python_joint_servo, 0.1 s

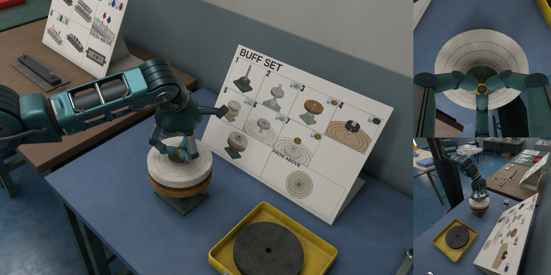R joints -4 20 79 26 -69 137, 540 77 143, -1 0 -100, -72 -69 0, 13, tips 0 -15 135, 13 7 135, -12 7 135. Torso joints 842. Base. Camera 384 -525 726, 26 71 -65, 94 -33 2
arm.servo_j([-0.067, 0.343, 1.387, 0.461, -1.201, 2.398])
arm.gripper.move(0.013)
arm.move_thumb(0.000, -0.015, 0.135)
arm.move_index(0.013, 0.007, 0.135)
arm.move_middle(-0.012, 0.007, 0.135)
torso.move(0.842)
base.move(0.000, 0.000, 0.000)

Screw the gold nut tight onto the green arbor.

arm.servo_j([-0.137, 0.302, 1.445, 0.151, -1.067, 2.907])
arm.gripper.move(0.000)
arm.move_thumb(0.000, 0.001, 0.122)
arm.move_index(-0.009, -0.008, 0.112)
arm.move_middle(0.009, -0.006, 0.115)
